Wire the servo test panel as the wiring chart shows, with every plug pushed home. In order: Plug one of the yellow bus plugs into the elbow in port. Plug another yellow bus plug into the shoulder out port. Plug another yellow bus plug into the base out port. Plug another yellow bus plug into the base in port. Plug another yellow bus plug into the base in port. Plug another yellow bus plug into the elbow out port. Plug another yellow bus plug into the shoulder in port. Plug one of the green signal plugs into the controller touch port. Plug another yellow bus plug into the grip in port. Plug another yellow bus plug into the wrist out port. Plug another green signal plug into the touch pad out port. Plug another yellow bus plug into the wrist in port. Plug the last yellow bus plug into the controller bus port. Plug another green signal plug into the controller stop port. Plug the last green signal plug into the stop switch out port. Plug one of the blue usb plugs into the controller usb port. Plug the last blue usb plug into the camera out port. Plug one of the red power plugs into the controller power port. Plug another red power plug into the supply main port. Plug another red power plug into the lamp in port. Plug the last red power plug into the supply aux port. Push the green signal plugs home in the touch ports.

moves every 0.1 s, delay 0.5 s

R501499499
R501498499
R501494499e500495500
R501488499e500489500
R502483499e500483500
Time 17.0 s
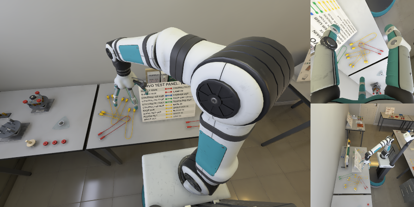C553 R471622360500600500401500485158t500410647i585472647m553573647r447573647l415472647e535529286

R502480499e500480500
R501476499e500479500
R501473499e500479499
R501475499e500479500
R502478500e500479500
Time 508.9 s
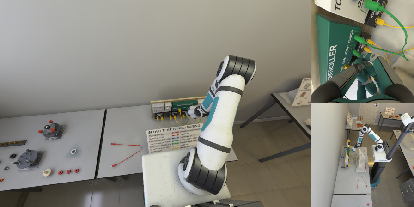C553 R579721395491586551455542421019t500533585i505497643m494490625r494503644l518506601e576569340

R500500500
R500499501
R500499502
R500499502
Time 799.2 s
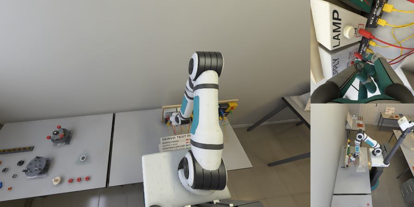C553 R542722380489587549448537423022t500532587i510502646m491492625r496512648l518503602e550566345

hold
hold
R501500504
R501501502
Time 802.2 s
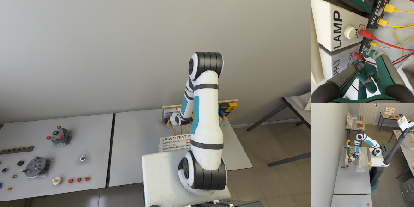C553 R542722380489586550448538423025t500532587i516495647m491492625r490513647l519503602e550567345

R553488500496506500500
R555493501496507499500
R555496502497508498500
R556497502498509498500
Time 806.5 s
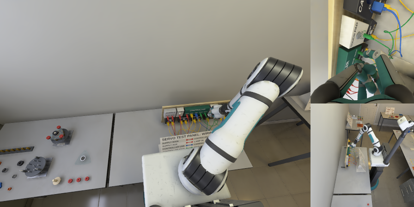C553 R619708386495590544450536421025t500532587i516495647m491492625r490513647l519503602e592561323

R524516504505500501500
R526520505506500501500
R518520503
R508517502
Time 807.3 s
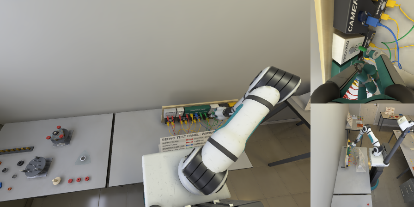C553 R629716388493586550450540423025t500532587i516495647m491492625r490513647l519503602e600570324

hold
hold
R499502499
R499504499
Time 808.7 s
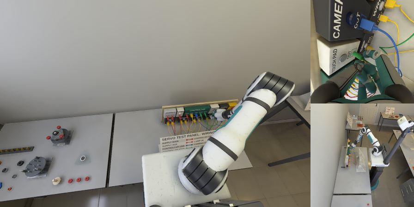C553 R630723389494586551450541424025t500533587i516495647m491492625r490513647l519503602e603577327

Ri490503499r506492499
Ri486504495r508488495
Ri486504494r508488494
Ri487504492r507490493
Ri484506489r511487490
Ri484507489r511488490
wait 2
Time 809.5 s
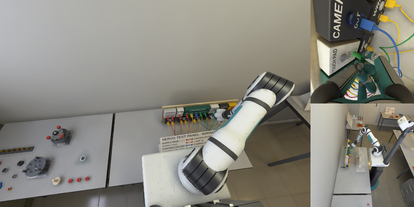C553 R630723389494586551450541424021t500533587i510497647m491492625r494508646l519503602e603577327

hold
R499498502
R499498505
R498498506
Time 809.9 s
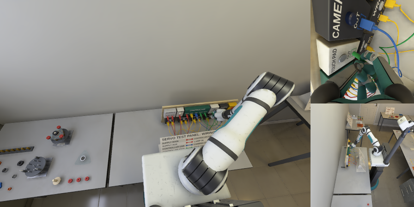C553 R630723389494586551450541424020t500532587i508496646m491492625r494506645l518503602e603577327

R498498507
R499498507
R499498507
R499498507
R499498507
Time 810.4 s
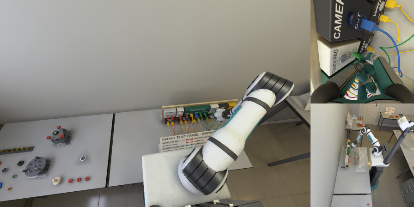C553 R630723390494586550450541424020t500533587i509498646m491492625r495508646l519503602e603577327

Ri482502489r507484489
R498499507
hold
hold
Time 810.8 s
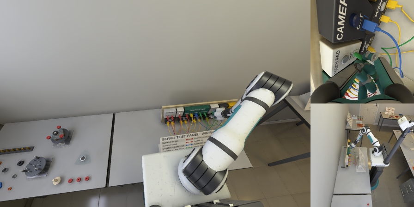C553 R630722392494586550450541423021t500532587i511500646m491492625r497510646l518503602e602577328

hold
R499499504
R499500501
R499500499
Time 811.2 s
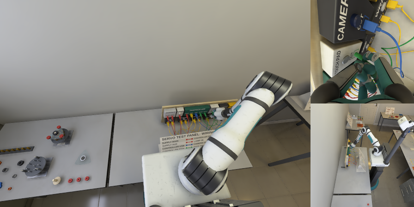C553 R630722392494586550450541423021t500532587i511501646m491492625r497511646l519503602e602577328

R499500499
hold
R499499501
R499499501500500500500
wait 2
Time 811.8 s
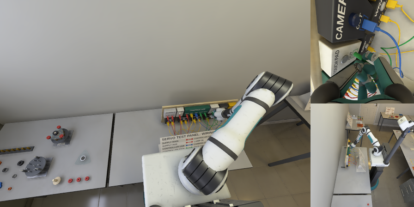C553 R630723391494586550450541424020t500532587i510499646m491492625r495509646l518503602e602577328

Ri501500498r499501498
Ri510497500r494508500
Rr494508500
Ri509496500r493508500
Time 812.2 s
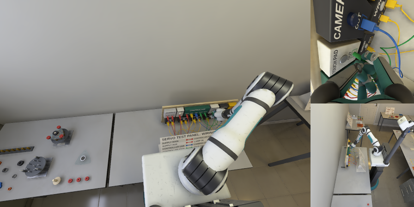C553 R630723390494586550450541423020t500533587i509497646m491492625r494508645l519503602e603577327

Ri505498501r497504501
Ri500500501r501500501
Ri497501502r502497502
Rr503497501
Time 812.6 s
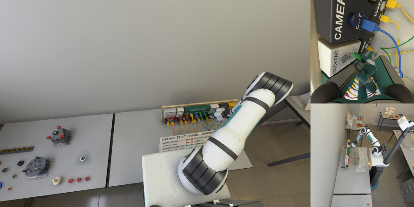C553 R630723391494586550450541424023t500532587i513497645m491492625r492511644l518503602e603577327

Ri497501500
hold
hold
R498490497
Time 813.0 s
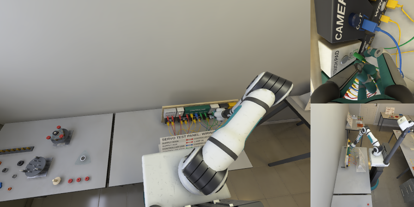C553 R630723391494586550450541423027t500532587i519494646m491492625r488516646l519503602e603577327

R496482495501500499500
R484481492501500500500
R471485491500499503500
R465493493500499504500
R467502495499500504500
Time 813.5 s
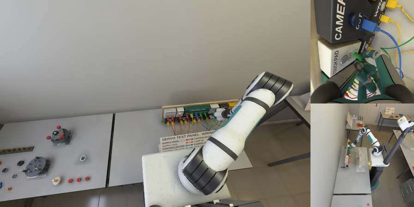C553 R630723390494586550450541423025t500532588i516495647m491492625r490514646l519503602e603577327

R477509497
R487511499
R494507499
hold
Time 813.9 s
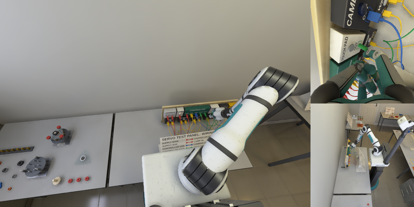C553 R624716388492586551450541424025t500532587i516495647m491492625r490514646l519503602e599570325

hold
hold
hold
R499503499
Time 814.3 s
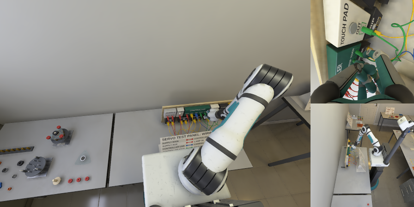C553 R614719387489586550449538423025t500533588i516495647m491492625r490514646l519503602e596570328

R499506500
R499506500
R500505500500500500500
hold
R499501499
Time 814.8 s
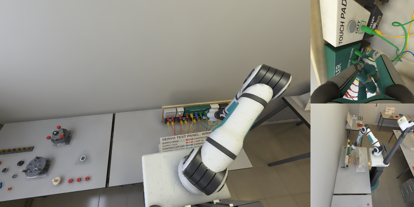C553 R613720387489586550449538423025t500532587i516495647m491492625r490514646l519503602e596570328

hold
hold
hold
hold
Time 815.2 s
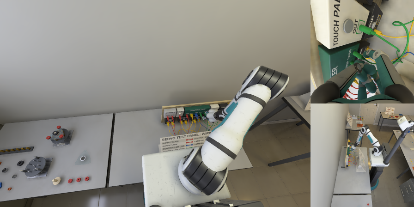C553 R613723387489586550449538423025t500533588i516495647m491492625r490514646l519503602e597573329

hold
Ri486504495r508489496
hold
Ri487504495r508489495
Ri486505493r508488493
Ri484506491r510487491
Ri483507489
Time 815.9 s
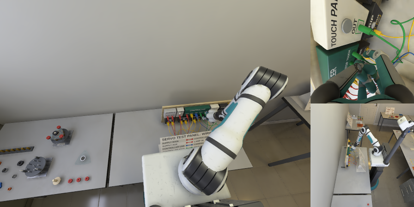C553 R613723387489586550449538423025t500533587i516495647m491492625r490514646l519503602e597573330

Ri481509486
Ri482510486
Ri482511486
hold
hold
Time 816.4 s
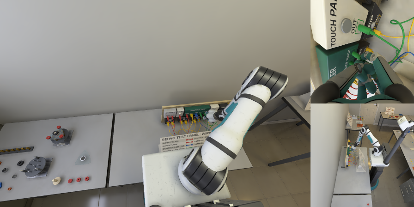C553 R613723387489586550449538423020t500532587i508496646m491492625r494507646l519503602e597573330

R499499503
R499498506
R498497507
R498497507
R499498507
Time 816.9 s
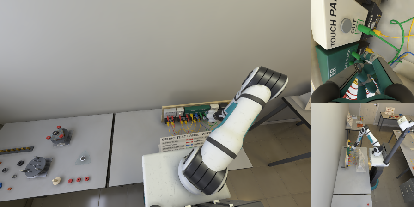C553 R613723387489586550449538423021t500533587i507497645m491492625r493507646l519503602e597573330

R499498507
R499498507
R498498507
R498499507i489496494
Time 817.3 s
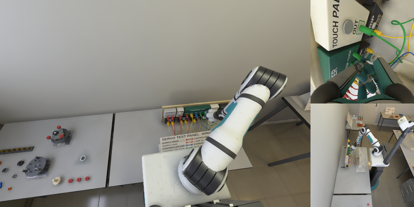C553 R613723389489586549449538423021t500532587i508501645m491492625r494510647l519503602e597573331

Ri483493490
Ri478492487
Ri476492485
hold
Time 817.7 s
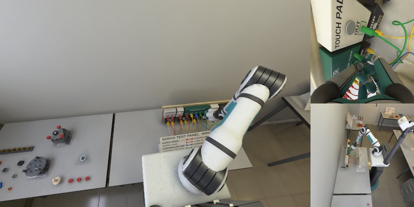C553 R613723390489586549449537423023t500533587i509503645m491492625r495512648l519503602e596573331

Ri476493485
hold
hold
R499498506
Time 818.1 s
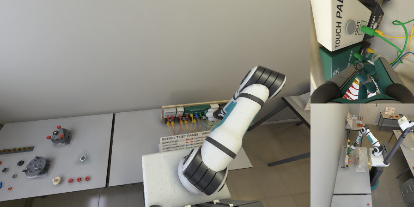C553 R613723390489586549449537423021t500532587i510500645m491492625r497511647l519503602e596573331

R499499503
R499499502
R499498501
R499498502
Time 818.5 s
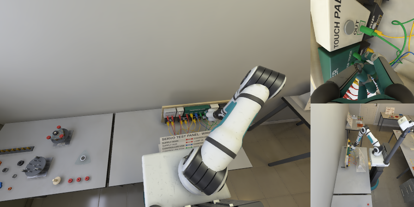C553 R613723389489587549448537423021t500533587i509498645m491492625r496509647l519503602e596573331

hold
hold
hold
hold
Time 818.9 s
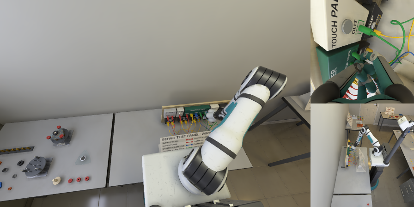C553 R613723388489586549448537423020t500532587i507495644m491492625r494506646l518503602e597573331

Ri510497501r494508501
hold
Ri510497500r494508500
Ri510496500r493508499
Ri504500501r499503500
Ri500503502r502500501
Rr504498501
